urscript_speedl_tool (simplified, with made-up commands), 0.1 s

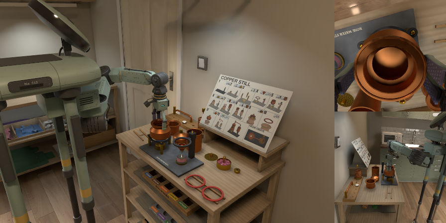R -40 556 1184, 0 100 0, -39 0 92, 97. Base. Camera 715, 0 38 93, 100 0 0

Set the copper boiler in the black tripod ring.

speedl(in_tool([-0.001, -0.001, 0.016, 0.00, 0.00, 0.00]), a=5)
rq_move(64)
set_base([0.000, 0.000, 0.00])
